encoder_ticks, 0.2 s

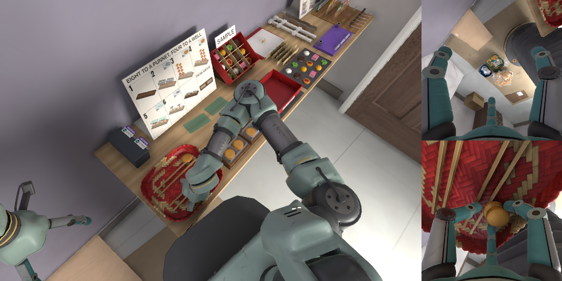R joints 88 22 -112 133 -146 93 79, 352 -62 23, 18 3 -98, -97 -18 -18, 49, tips 0 -30 146, 29 16 147, -29 16 147. L joints 121 61 -96 120 -111 126 -75, 378 304 294, 0 0 -100, 0 -100 0, 142, tips 0 82 147, 71 -41 147, -71 -41 147. Torso joints 296. Base. Camera 109 100 873, 38 -37 -85, -63 -77 5
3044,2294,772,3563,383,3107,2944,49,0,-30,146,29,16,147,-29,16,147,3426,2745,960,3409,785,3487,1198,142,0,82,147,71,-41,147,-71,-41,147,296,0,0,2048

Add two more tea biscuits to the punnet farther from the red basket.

3044,2294,772,3563,382,3107,2944,31,0,-27,145,22,13,145,-22,14,145,3426,2745,960,3409,785,3487,1198,142,0,82,147,71,-41,147,-71,-41,147,296,0,0,2048
